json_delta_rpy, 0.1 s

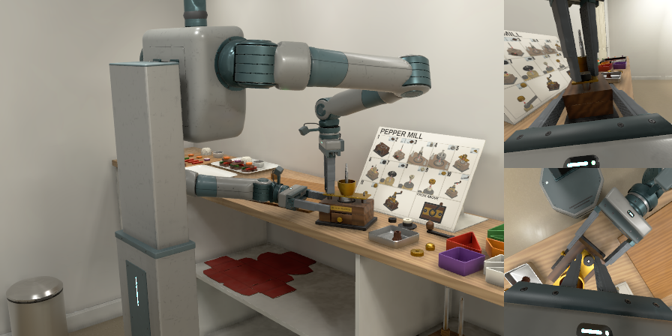R 487 -71 112, 0 0 -100, 56 83 0, 30. L 492 -78 58, 39 -91 -9, -92 -40 0, 100. Base. Camera -842 -1400 607, 59 78 -22, 79 -61 -3

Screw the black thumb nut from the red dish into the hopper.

{"right": {"rotation": {"roll": 0.0, "pitch": 0.0, "yaw": 11.9}}, "left": {"grip": 0.70}}
